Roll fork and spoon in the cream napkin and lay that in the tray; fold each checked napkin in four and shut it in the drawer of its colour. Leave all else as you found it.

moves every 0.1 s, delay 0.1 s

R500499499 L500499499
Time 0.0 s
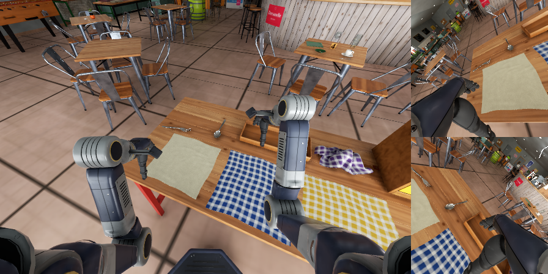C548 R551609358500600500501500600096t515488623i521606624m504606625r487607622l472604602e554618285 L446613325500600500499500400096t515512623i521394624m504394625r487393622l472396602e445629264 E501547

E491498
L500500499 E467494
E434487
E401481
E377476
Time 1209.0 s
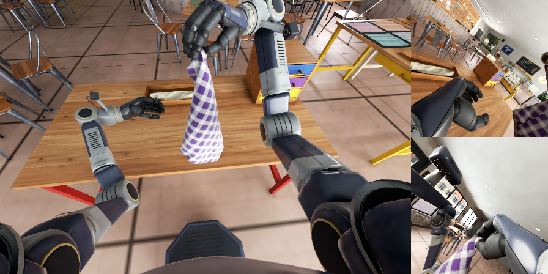C555 R492537328437556446457417463000t515547621i520556624m504554624r487552622l472554609e550584317 L450605357596521480479500402037t515479624i521427625m504428625r487426622l473424609e432617277 E494554

hold
hold
hold
hold
hold
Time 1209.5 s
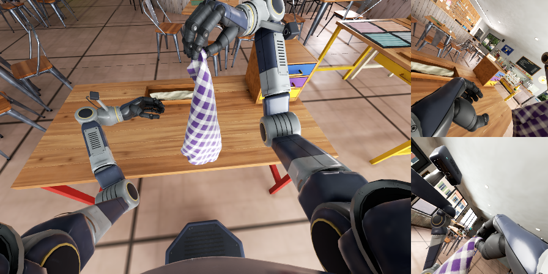C555 R492537328437556446457417463000t515547621i520556624m504554624r487552622l472554609e550584317 L450605357596521480479500402037t515479624i521427625m504428625r487426622l473424609e432617277 E494554

hold
hold
hold
hold
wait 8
L503502496500499498500
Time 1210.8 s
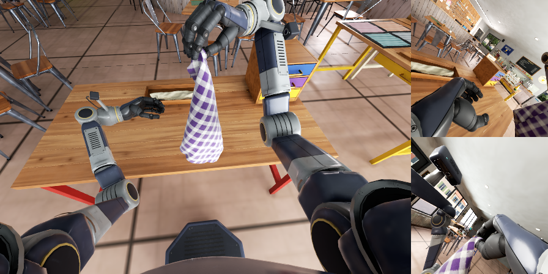C555 R492537328437556446457417463000t515547621i520556624m504554624r487552622l472554609e550584317 L450605357596521480479500402037t515479624i521427625m504428625r487426622l473424609e432617277 E494554

L505504493500498496500
L507505491500496494500
L508505490501496493500
L509507489501496493500
L510508488500495492500
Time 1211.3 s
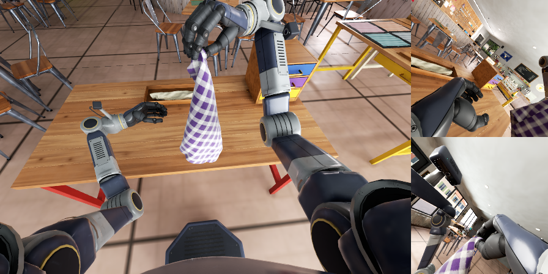C555 R492536328437556446457417463000t515547621i520556624m504554624r487552622l472554609e550584318 L454608353598511486486503401037t515479624i521427625m504428625r487426622l473424609e437623269 E494554

L511508487500495491500
L511508487500494491500
L512509486500494491500
L513510485500494490500
L513510486500494490500
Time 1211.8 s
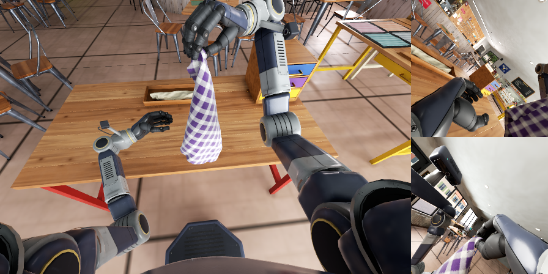C555 R492537328437556446457417463000t515547621i520556624m504554624r487552622l472554609e550584318 L460612347600494497497504400037t515479624i521427625m504428625r487426622l473424609e443628253 E494554

L512509486500494490500
L512509486500494490500
L513510485501494490500
L513509485501494490500
L512509486500494490500
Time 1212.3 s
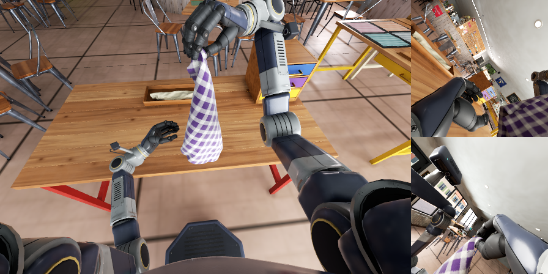C555 R492537328437556446457417463000t515547621i520556624m504554624r487552622l472554609e550584318 L467616340597475508510504401037t515479624i521427625m504428625r487426622l473424609e446630236 E494554

L511509487500495490500
L511508487500495491500
L511507488500495492500
L511507489500496493500
L509506490500496493500
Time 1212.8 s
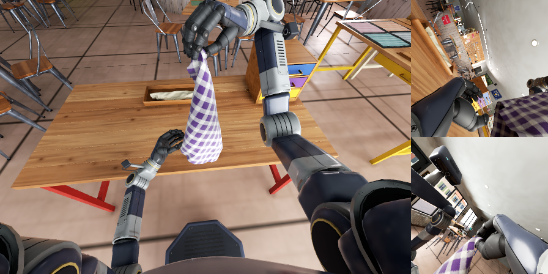C555 R492537328437556446457417463000t515547621i520556624m504554624r487552622l472554609e550584318 L473620334590460517520502402037t515479624i521427625m504428625r487426622l473424609e444629225 E494554

L508506491500496494500
L506505493500497496500
L504504495500498497500
L503502496
L501500498500500499500
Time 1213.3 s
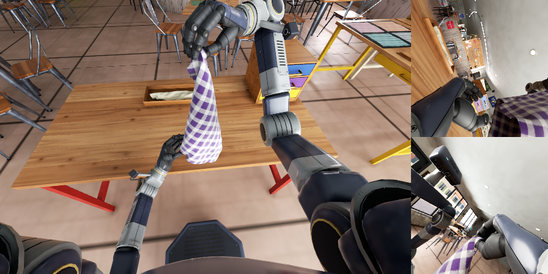C555 R492537329437556446457417463000t515547621i520556624m504554624r487552622l472554609e549584318 L475623331586454522525500403037t515479624i521427625m504428625r487426622l473424609e443628221 E494554

hold
hold
L502498498500498500500
L504497498500496500500
L506497498500495500500
L507496498501494501500
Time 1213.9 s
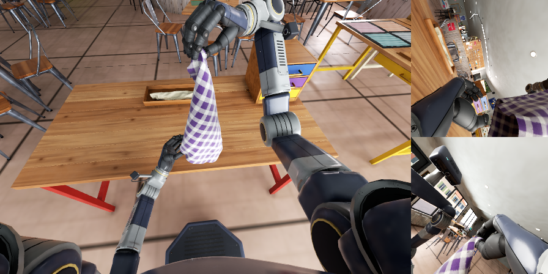C555 R492537328437556446457417463000t515547621i520556624m504554624r487552622l472554609e550584318 L477622331585453525528500404037t515479624i521427625m504428625r487426622l473424609e443628219 E494554

L507496497500493501500
L507496497500493500500
L508495497500493500500
L509496497500493500500
L508495497500494500500
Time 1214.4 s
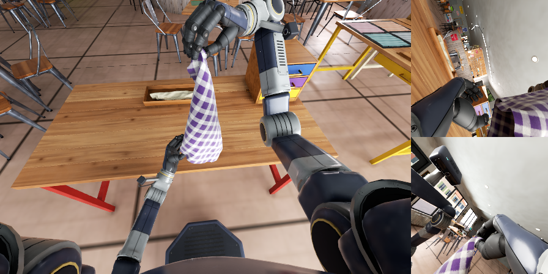C555 R492537329437556446457417463000t515547621i520556624m504554624r487552622l472554609e549584318 L480620331581454536540500408037t515479624i521427625m504428625r487426622l473424609e443626214 E494554

L508495497500495501500
L507495498500496501500e507497496
L505494499500497500500t500499500r500501500l500501500e508498498
L504492499e505499499
L505491499e503500499
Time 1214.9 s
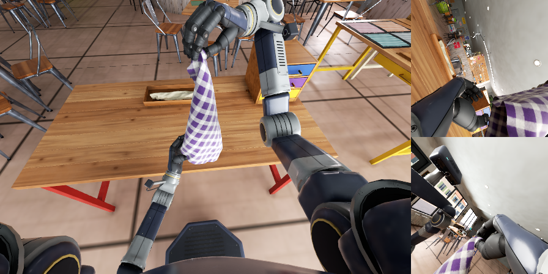C555 R492537329437556446457417463000t515547621i520556624m504554624r487552622l472554609e549584318 L484618330579455542547500412036t515479624i521427625m504428625r487427622l473425609e445626212 E494554

L503489500e503500500
L503489501t500499500e503500500
L503487501i500501500e503500500
L503487501e503500500
L503487500e503500500
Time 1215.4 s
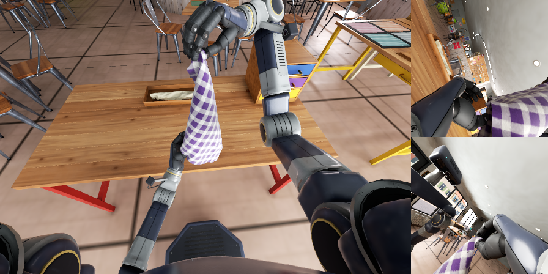C555 R492537329437556446457417463000t515547621i520556624m504554624r487552622l472554609e549584318 L486612331579455542547500412035t515478625i521428625m504428625r487427622l473425609e447625212 E494554

L502489500t500499500r500501500l500501500e502500501
L502491500t500499500m500501500e502500501
L501493500t500500499e503500501
L500495500t500501500
Lt500501500
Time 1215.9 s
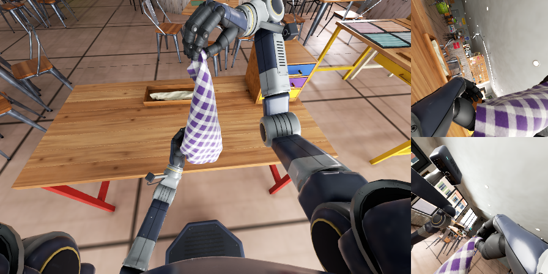C555 R492537329437556446457417463000t515547621i520556624m504554624r487552622l472554609e549584318 L487607332579455542547500412034t515477624i521428625m504428625r487428622l473426609e448625212 E494554

hold
L500500499
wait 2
L500498499t500498500r500502500l500502500
Lt501491498i500504499m500502499r500505500l500505500
L500498499t500495500i500504500m500505500r500505500
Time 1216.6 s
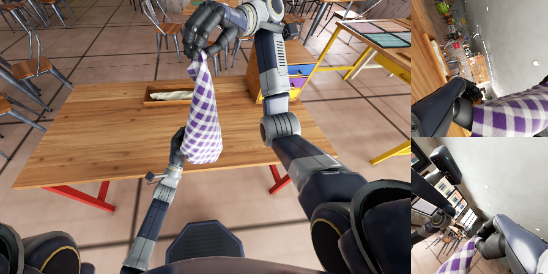C555 R492537329437556446457417463000t515547621i520556624m504554624r487552622l472554609e549584318 L487606332579455542547500412032t515476624i521429625m504429625r487430622l473428609e448625212 E494554

Lt500497500l500504500
Lt499500501i500502501m500504501
Lt500496500i500502500m500501500
Lt501485496i500508498m500503499
Lt500498500i500502500m500502500r500504500l500504500
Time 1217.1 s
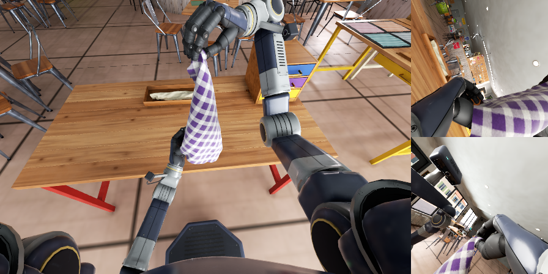C555 R492537329437556446457417463000t515547621i520556624m504554624r487552622l472554609e549584318 L487606332579455542547500412018t516468624i521435625m504434625r487434622l472432609e448625212 E494554

Lt501492498i500505499m500504499r500506500l500506500
Lt499506502i500499501m500500501r500504500l500504500
Lt500493498i500504499m500502499r500504500l500503500
Lt499504502i500500501m500501501r500499500l500499500
Lt500497500i500501500m500502500r500503500l500502500
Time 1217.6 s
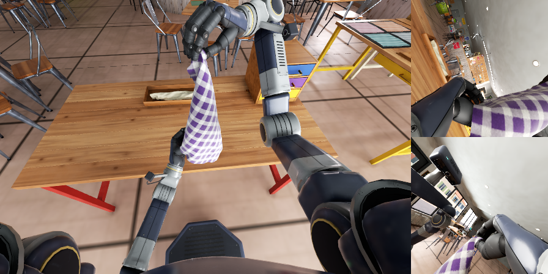C555 R492537329437556446457417463000t515547621i520556624m504554624r487552622l472554609e549584318 L487606332579455542547500412010t515463623i521439624m504437625r487439622l472437609e448625212 E494554

Lt501492498i500504499m500503499l500503500
Lt501487496i500507498m500505499r500504500l500504500
Lt501489496i500507498m500504499r500503500l500503500
Lt502486493i499509497m500505498
Lt502483492i499511496m500506498r500502500l500502500
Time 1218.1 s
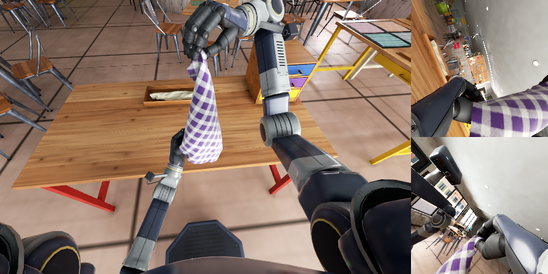C555 R492537329437556446457417463000t515547621i520556624m504554624r487552622l472554609e549584318 L487606332579455542547500412000t516455621i521443624m504443624r487443622l472441610e448625212 E494554

Lt503482491i499512496
Lt503482491i499513495
Lt503481491i499514495m501504499r500502500l500502500
hold
Lt503480490i500515494m500505498r500502500
Li500516494r500502500l501502500
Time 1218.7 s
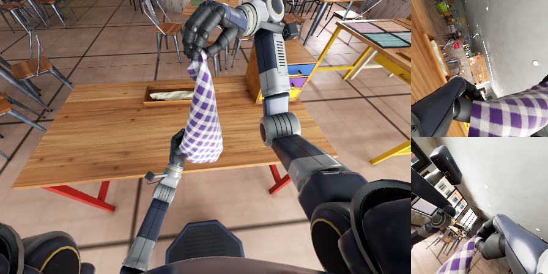C555 R492537329437556446457417463000t515547621i520556624m504554624r487552622l472554609e549584318 L487606332579455542547500412000t515454621i521442625m504445624r487446622l472444610e448625212 E494554

hold
Lm501505498
Lm501505498
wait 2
Li498515494
hold
Lr500501500
Lt503481490
hold
L498499500500501500500i498516494
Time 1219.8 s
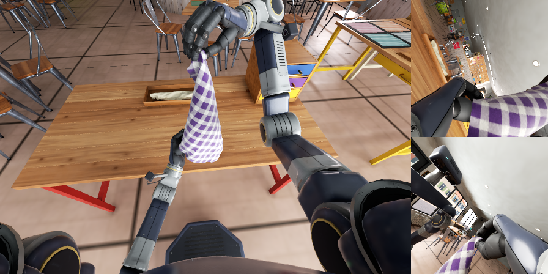C555 R492537329437556446457417463000t515547621i520556624m504554624r487552622l472554609e549584318 L487606332579455542547500412000t516452620i522443625m504447624r487448622l473446610e448625212 E494554

L494498503499502501500l500501500
L490496506499503503500m500505498
L487495508499503503500
L486495509499504503500t503480490m500505498
L485495510498505504500
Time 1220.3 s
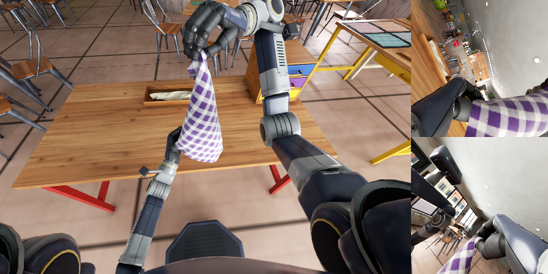C555 R492537329437556446457417463000t515547621i520556624m504554624r487552622l472554609e550584318 L483605335582458539543500410000t515453621i521444625m504447624r487449622l473447610e446627215 E494554

L484494510498505504500r500501500
L483494510499505504500i499517493m501506497l500501500
L484495509499504504500
L486496508498504504500t503480489
L488496507498504503500
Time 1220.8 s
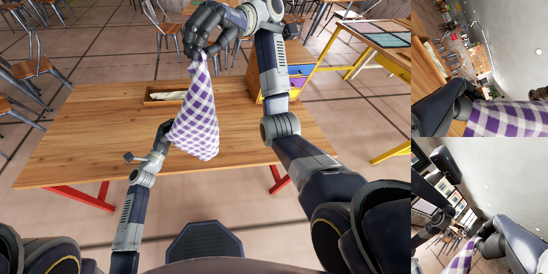C555 R492537328437556446457417463000t515547621i520556624m504554624r487552622l472554609e550584318 L474603340588466533535501406000t516452621i523444625m505447624r487449622l473448610e445629223 E494554

L491497506499503502500
L494498503499502502500
hold
L499499499
hold
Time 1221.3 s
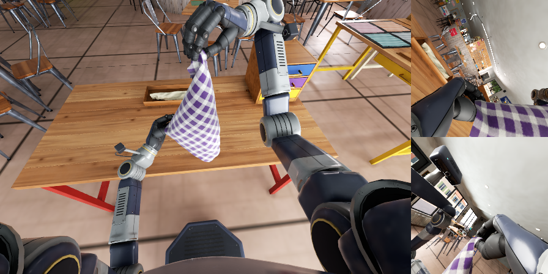C555 R492537328437556446457417463000t515547621i520556624m504554624r487552622l472554609e550584318 L471602343591470529531500405000t516452621i523444625m505447624r487449622l473448610e445629226 E494554

hold
hold
hold
hold
hold
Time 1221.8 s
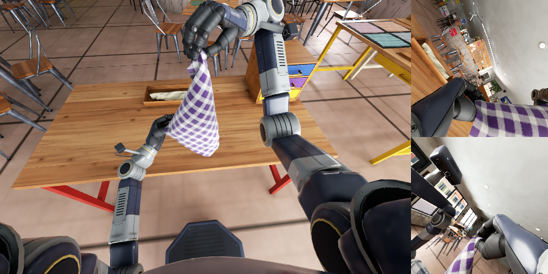C555 R492537328437556446457417463000t515547621i520556624m504554624r487552622l472554609e550584318 L471602343591469529531500405000t516452621i523444625m505447624r487449622l473448610e445629226 E494554

hold
hold
hold
hold
hold
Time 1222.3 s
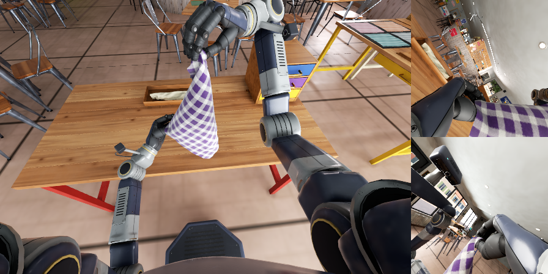C555 R492537328437556446457417463000t515547621i520556624m504554624r487552622l472554609e550584318 L471602343591469529531500405000t516452621i523444625m505447624r487449622l473448610e445629226 E494554

hold
hold
hold
hold
hold
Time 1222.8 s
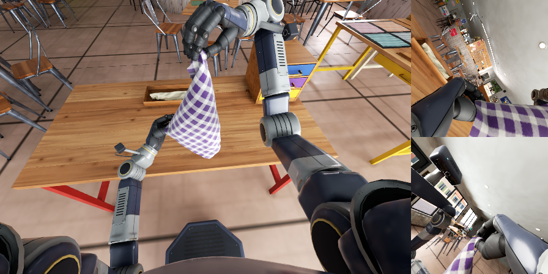C555 R492537328437556446457417463000t515547621i520556624m504554624r487552622l472554609e550584318 L471602343591469529531500405000t516452621i523444625m505447624r487449622l473448610e445629226 E494554

hold
hold
hold
hold
hold
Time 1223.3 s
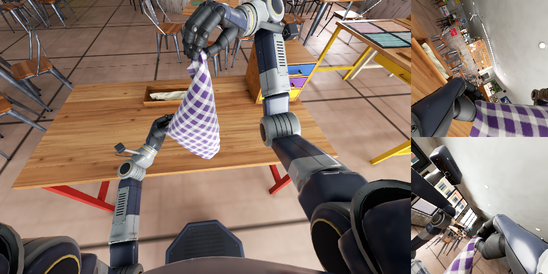C555 R492537328437556446457417463000t515547621i520556624m504554624r487552622l472554609e550584318 L471602343591469529531500405000t516452621i523444625m505447624r487449622l473448610e445629226 E494554

hold
hold
hold
hold
hold
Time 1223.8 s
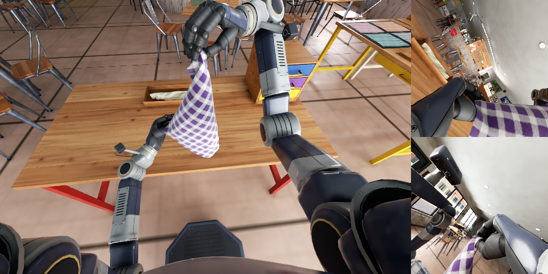C555 R492537328437556446457417463000t515547621i520556624m504554624r487552622l472554609e550584318 L471602343591469529531500405000t516452621i523444625m505447624r487449622l473448610e445629226 E494554

hold
hold
hold
hold
hold
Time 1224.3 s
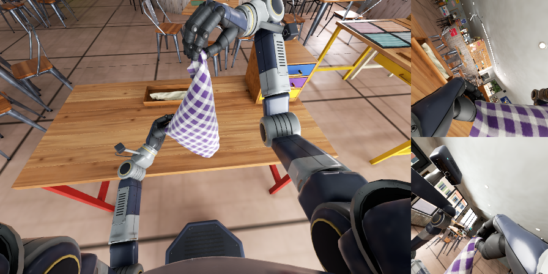C555 R492537328437556446457417463000t515547621i520556624m504554624r487552622l472554609e550584318 L471602343591469529531500405000t516452621i523444625m505447624r487449622l473448610e445629226 E494554

hold
hold
hold
hold
hold
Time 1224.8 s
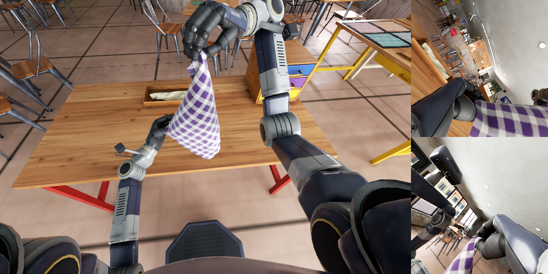C555 R492537328437556446457417463000t515547621i520556624m504554624r487552622l472554609e550584318 L471602343591469529531500405000t516452621i523444625m505447624r487449622l473448610e445629226 E494554

L499499499
R502500500500502500500 L497497500501501502500
R503501501500504500500 L494495501502503505500
R504502501500506500500 L492494501503504507500
R504502502500507500500 L490495501503504508500
R505502502500508501500 L489494501503505509500
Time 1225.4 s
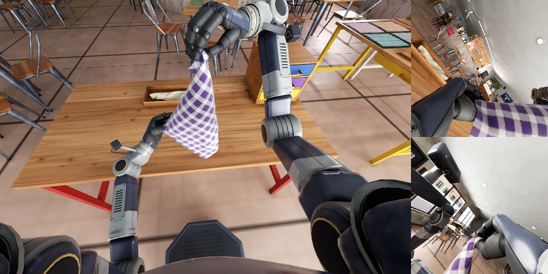C555 R493538330434556450455417466000t516547621i520556624m504554624r487552622l472554609e552586316 L468600343594476525527505404000t516452621i523444625m505447624r487450622l473448610e445630232 E494554

R505502502500509501500 L488493502503506510500
R505503502500509500500 L488492502503506511500
R505502503500509500500e512508495 L488492502503506511500
R506503503500510500500 L488492502503505511500
R506503502500510500500 L488491502504505511500
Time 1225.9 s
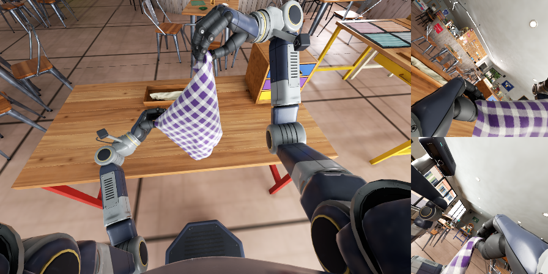C555 R496539332426556462450417474000t516547621i520556624m504554624r487552622l472554609e558591313 L462597344599493514514514402000t516452621i524444625m505447624r487450622l473448610e443630245 E494554

R506503502500510500500 L489490501505505511500
R506503503500511500500 L489490500505504512500
R506504503500511500500 L491490500505503511500
R507504502500510500500 L493490500505502510500
R507504502500510500500 L494490499506502510500
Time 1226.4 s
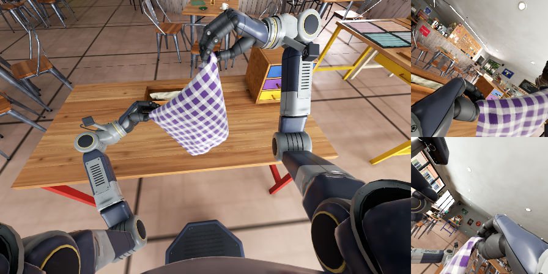C555 R499541335420556478446417485000t516547621i520556624m504554624r487552622l472554609e562597309 L456593345599513507503524403000t516451621i524444625m505447624r487450622l473448610e439627256 E494554

R508504502500510500500 L495489498508501511500
R508505502500510500500 L495488497509500511500
R509506502500510500500 L495487497510500511500
R509507502500510500500 L495486497511501511500
R509507503500511500500 L496485497512501511500
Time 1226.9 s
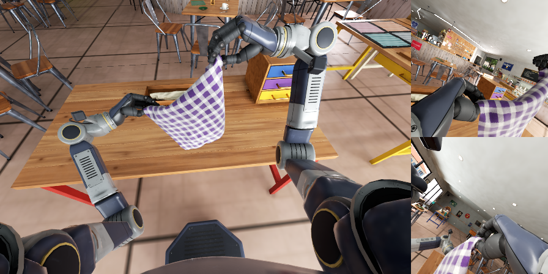C555 R503544337417556493444417496000t516547621i520556624m504554624r487552622l472554609e565602304 L453588344594532509496539408000t516451620i524444625m505447624r487450622l473448610e436625262 E494554

R509507503501511500500 L496485497512501510500
R510507502501511500500 L496485497512500510500
R510507502500511500500 L496485496512500511500
R510507502500511500500 L497485496512500511500
R509508502500510500500 L498486497511500509500
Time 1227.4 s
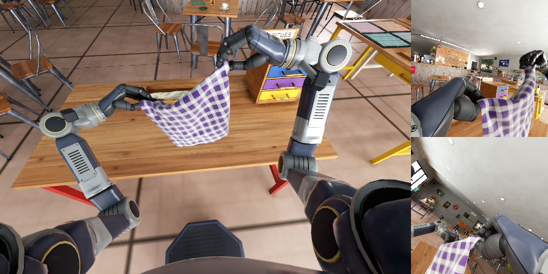C555 R508548340418556511445417507000t516547621i520557624m504554624r487552622l472554609e567608297 L450581343586548518485556419000t516451620i524444625m505447624r487450622l473448610e433623267 E494554

R508508502500510500500 L499487497510500509500t503481490
R507507502500510500500 L499488497510500509500
R507507501500510500500 L499489496509499508500
R506507501500510500500 L500490496508498507500
R505507501500510499500m501494498 L501490496508498506500
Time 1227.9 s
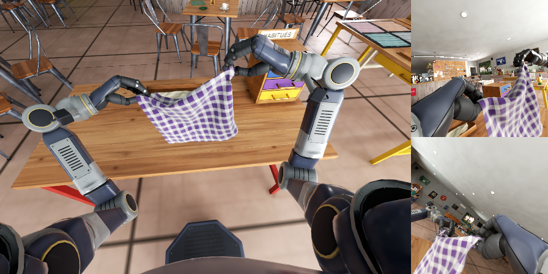C555 R513553343421556526447417518000t516547621i520557624m504554624r487552622l472554609e567614290 L449575343577557528476567430000t516451620i524444626m505447624r487450622l473448610e431621270 E494554

R505508501500509500500 L501490496508497506500
R505508501499509500500 L501491496508496506500
R505508501499510500500 L502491496508496505500
R504508501499510500500 L502491495508496505500
R504509501499510500500 L502492495508496505500
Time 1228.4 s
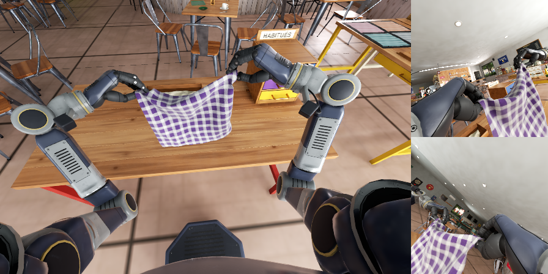C555 R515558345427556539451417528000t516547621i520557624m504553624r487552622l472554609e566619284 L450570342568560542472574439000t516451620i524444626m505447624r487450622l473448610e431621270 E494554

R504508501499510500500 L501493496508495505500
R503508501499509500500 L501494496508495504500
R503507501499508500500 L502493496508496503500
R502506501499507500500 L502494496507496503500
R502505500500506500500 L501495497506496503500
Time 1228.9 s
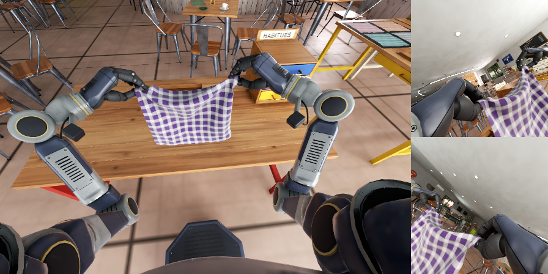C555 R518562346435557550457418538000t516547621i520557624m504553624r487552622l472554609e563623277 L450566341559558556471580448000t516450620i524444626m505447624r487450622l473448610e433623267 E494554

R502504500500505500500i500485494 L501496497504497503500
R502504500500504500500 L501496497503498502500
Rt502519490
R500500499500501500500r500499500l500499500 L500499499501500500500
Rm500494497
